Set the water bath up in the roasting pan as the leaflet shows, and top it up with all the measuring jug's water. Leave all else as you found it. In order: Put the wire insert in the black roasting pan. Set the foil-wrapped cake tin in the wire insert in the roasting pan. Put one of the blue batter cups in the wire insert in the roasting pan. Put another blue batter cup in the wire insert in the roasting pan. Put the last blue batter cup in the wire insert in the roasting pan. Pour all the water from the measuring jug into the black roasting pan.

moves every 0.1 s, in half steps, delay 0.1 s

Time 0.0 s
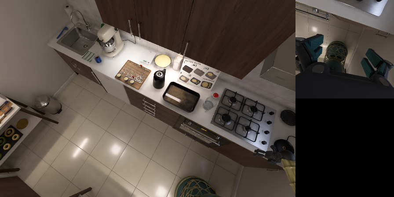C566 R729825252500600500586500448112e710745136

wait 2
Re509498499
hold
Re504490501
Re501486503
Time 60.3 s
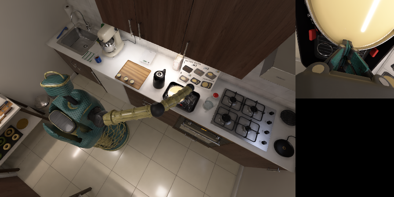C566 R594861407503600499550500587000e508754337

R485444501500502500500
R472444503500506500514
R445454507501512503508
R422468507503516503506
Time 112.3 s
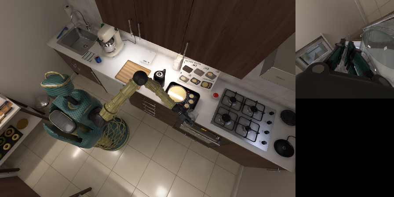C566 R593840330572539442525564573009e476729395

hold
hold
R497494501
hold
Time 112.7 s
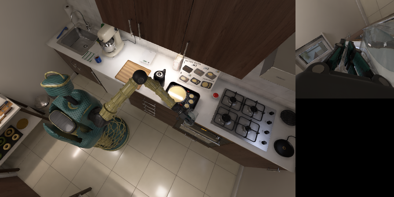C566 R593840331571539441524565572009e475730396

hold
hold
hold
hold
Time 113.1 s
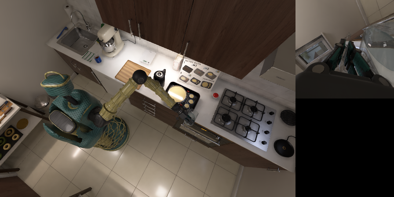C566 R593840331571539441524565572009e475729396

hold
hold
hold
hold
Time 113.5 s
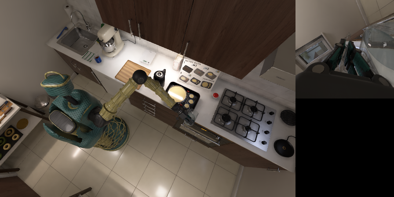C566 R593840331571538441524565572009e475729396

hold
hold
hold
hold
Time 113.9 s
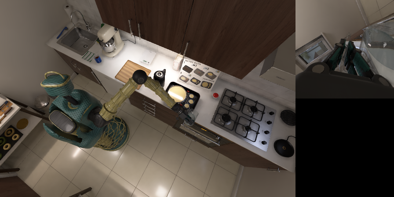C566 R593840331571538441524565572009e475729396

hold
R497494503501500498500
hold
R496494505498500499500e499502504
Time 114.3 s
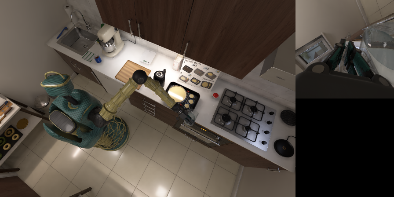C566 R593840331571538441524565572009e475730397

R497492508493500502500e496506511
R497490509493500502500e494508517
R496490511493500502500e494508517
R495490509491500501500e494510517
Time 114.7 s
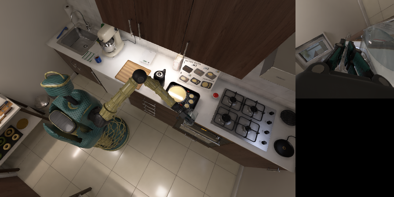C566 R593839333571536439523569568009e474732400

R497490508491500501500e495510515
R497490508493500502500e494506511
R497490509495500503500e495504509
R497490508495500503500e497504509
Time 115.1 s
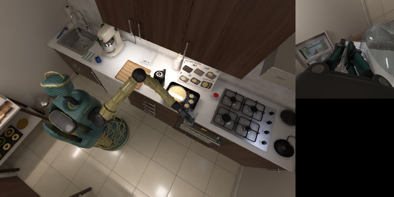C566 R593838334570533437521575563009e473734403

R498490506496500501500e497504508
R498492506496500501500e498504506
R498492506496500501500e499502504
R498490506496500501500e499502504
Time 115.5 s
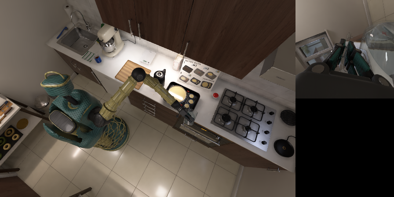C566 R593837335569532435520578559009e472735405

R496490505e497500503
R496490505498500499500e497500501
R499490504496500501500
R501490504
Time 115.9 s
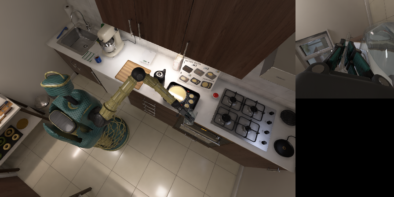C566 R593836336569530434519580557009e472735406

R500490506497500501500
R498490506497500501500
R496490505496500499500
R499490504496500499500
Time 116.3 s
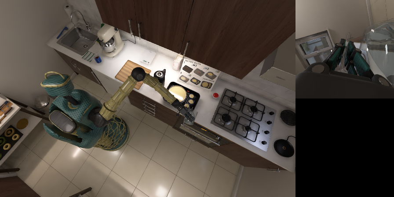C566 R594835337569529433518582554009e472735407

R499492504497500501500
R499492504497500501500
R499492504498500499500
R498492506496500501500
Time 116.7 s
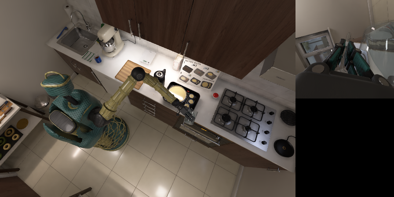C566 R594834338568527432517584552009e471736407

R498492506
R498492506498500499500
R499492504496500501500
R499492504
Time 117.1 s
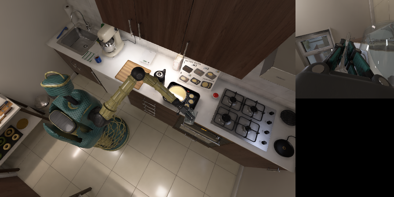C566 R594833339568526431517586549009e471736408

R498492506497500501500
R498492506496500501500
R498492506
R500492506497498501500
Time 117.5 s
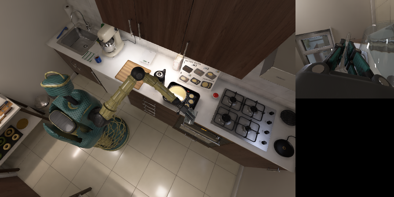C566 R595832340568524430516588545009e471737409

R501490504496500501500
R499490504496500501500
R498492506496500501500
R498492506
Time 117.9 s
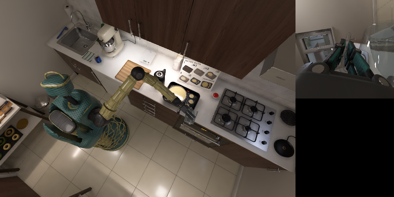C566 R595831341568523430514589543009e470737410

R497494503498500499500
hold
hold
hold
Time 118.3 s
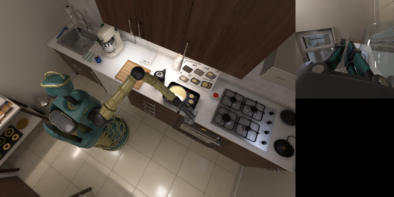C566 R595831341568521430514590541009e470738410

hold
R499494502499500502500
R501492504497500501500
R500492506496500501500
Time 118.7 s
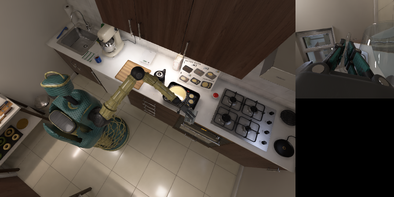C566 R595830341567522429513591540009e470738410

R498492506496500501500
R500492506496500501500
R500490506496500501500
R500490506496500501500
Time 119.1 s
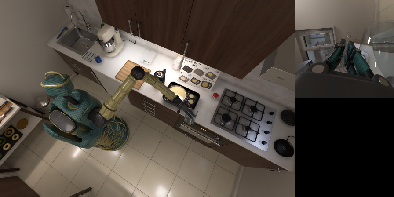C566 R596830342567520429512592537009e470738411

R499492508496500501500
R497492508496500501500
R498492506496500501500
R500490506496500501500
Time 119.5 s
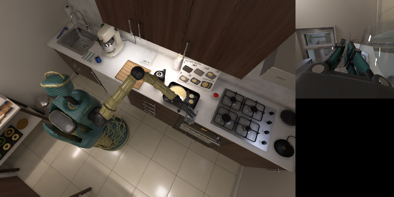C566 R596828344567518428511594533009e470739412

R500490506495500503500
R499492508495500503500
R499492508494500500500
R501490509494500500500
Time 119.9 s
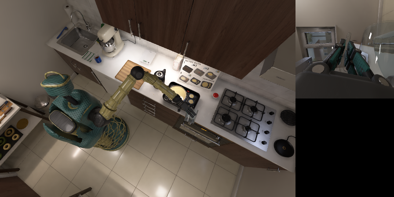C566 R597827345567516427510595530009e469740413

R501490509493500502500
R501490509493500502500e501498498
R501490509493500502500
R501490511493500502500
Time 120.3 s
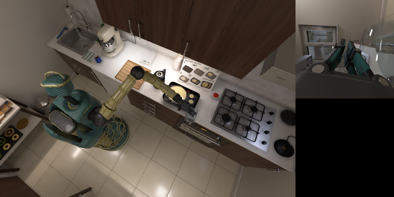C566 R597826347566513426509596525009e469740413

R500490513490500503500
R501490515490500503500
R503490516490500503500
R505488516489498502500
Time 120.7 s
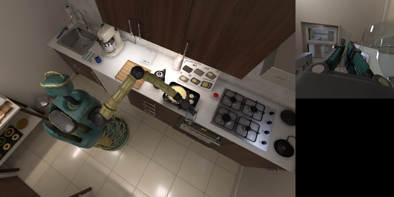C566 R598824350566510425506598518009e469742414

R504488518486498504500
R504488520486500504500
R503486522486500504500
R505486523486500504500
